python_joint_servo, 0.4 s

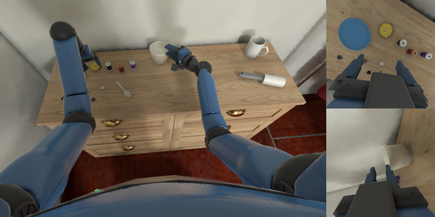R joints 1 24 75 66 -41 24, 756 -93 113, 79 59 -16, -13 -10 -99, 30. L joints 7 39 82 0 -108 7, 673 293 115, 23 3 -97, 25 -97 3, 94. Torso joints 592. Camera 95 -6 700, 49 -4 -87, -9 -100 0
right.servo_j([0.018, 0.416, 1.303, 1.144, -0.724, 0.416])
right.gripper.move(0.030)
left.servo_j([0.131, 0.682, 1.438, 0.004, -1.891, 0.129])
left.gripper.move(0.094)
torso.move(0.592)

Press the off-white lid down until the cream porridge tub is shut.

right.servo_j([-0.034, 0.549, 1.314, 0.666, -0.953, 0.847])
right.gripper.move(0.000)
